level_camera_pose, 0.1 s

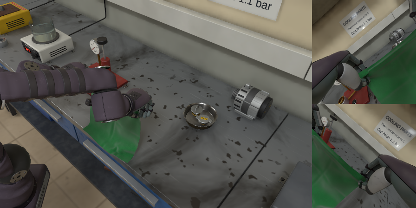R -65 636 635, 11 96 26, 42 -28 86, 0, tips 16 37 140, 21 48 142, 4 43 141, -13 43 136, -28 45 121. L -255 653 802, 33 89 30, -66 45 -60, 0, tips 15 -34 141, 22 -47 142, 4 -44 142, -13 -42 136, -28 -45 121. Camera 856, 0 68 73, 100 0 0
R484659409511596526542472586000t500500500i500500500m500500500r500500500l500500500 L436663450533589530434545440000t500500500i500500500m500500500r500500500l500500500

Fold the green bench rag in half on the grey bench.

R490668416510598519547478586000t501512496i498490496m500497498 L443672458533590529433544440000t501488496i498506497m501504498
